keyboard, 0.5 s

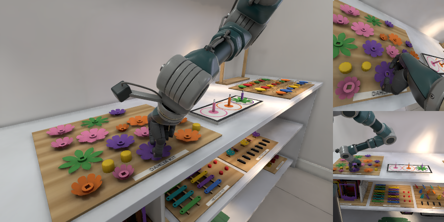R -36 246 380, -13 99 -3, -23 0 97, 17, tips 17 25 106, 17 69 108, 6 43 74, -10 40 66, -21 39 60. Base. Camera 261, -1 35 94, 100 2 0

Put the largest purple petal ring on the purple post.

> f7
